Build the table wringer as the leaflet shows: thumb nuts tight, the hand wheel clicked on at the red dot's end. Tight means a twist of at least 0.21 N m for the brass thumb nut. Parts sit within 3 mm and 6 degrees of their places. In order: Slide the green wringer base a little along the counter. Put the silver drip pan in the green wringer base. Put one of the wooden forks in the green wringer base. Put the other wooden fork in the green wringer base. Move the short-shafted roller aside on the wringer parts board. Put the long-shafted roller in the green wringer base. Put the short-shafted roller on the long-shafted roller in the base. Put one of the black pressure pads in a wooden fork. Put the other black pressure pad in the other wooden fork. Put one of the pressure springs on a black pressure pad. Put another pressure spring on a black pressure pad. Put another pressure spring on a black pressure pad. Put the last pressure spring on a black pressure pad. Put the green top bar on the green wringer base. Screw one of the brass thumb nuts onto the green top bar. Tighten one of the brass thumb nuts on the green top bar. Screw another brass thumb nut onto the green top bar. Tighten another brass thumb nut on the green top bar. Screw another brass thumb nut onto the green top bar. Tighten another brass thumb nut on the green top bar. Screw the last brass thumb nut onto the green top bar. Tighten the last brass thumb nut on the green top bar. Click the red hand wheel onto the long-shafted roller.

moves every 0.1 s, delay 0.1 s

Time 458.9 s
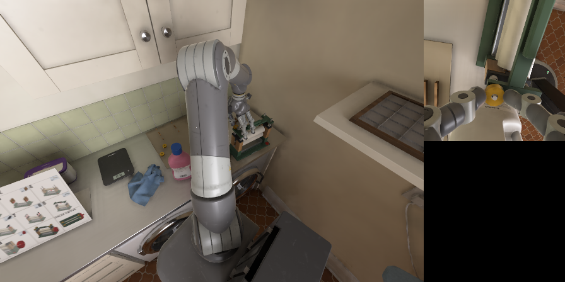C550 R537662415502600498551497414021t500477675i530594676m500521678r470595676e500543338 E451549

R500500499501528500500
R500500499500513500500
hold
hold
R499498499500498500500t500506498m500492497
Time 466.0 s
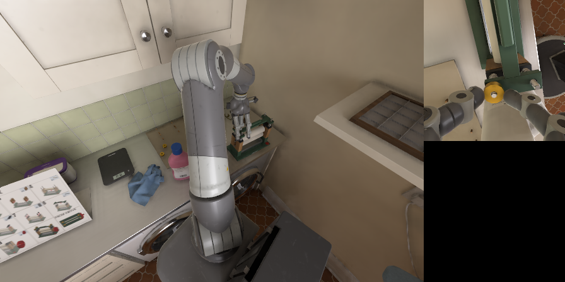C550 R538660415501600499538499407024t500475676i530596676m500522678r470594676e499543337 E451549

R499499500500470500500t500497500i500514492m500504500r500514493
R499499500500470500500i500517491r500520489
R499500500500470500500i500520488
R500503500500469500500i500516489m500501500r500515490e512497496
R500505500500473499500i500512491m500501500r500511492
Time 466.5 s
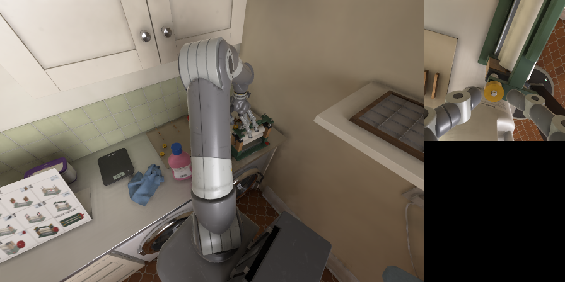C550 R537660415502600499583498444031t500472676i530614666m500526678r470613666e504541335 E451549

R500504500499482498500i500507494r500509493
R498503500498489496500t500499500i500504497r500505495
R498502500498494495500i500503497r500503497
R499501500499498496500
hold
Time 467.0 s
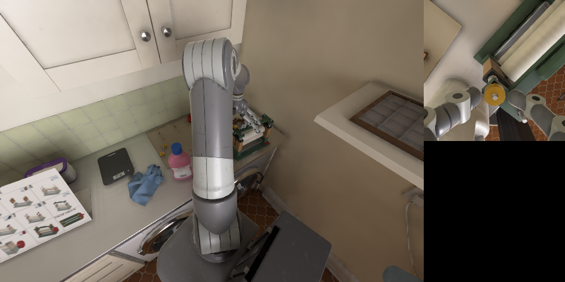C550 R537662415508600498594492468033t500471676i530624658m500527678r470623657e503541336 E451549

hold
hold
Rr500501500
R500501500
R500502499
hold
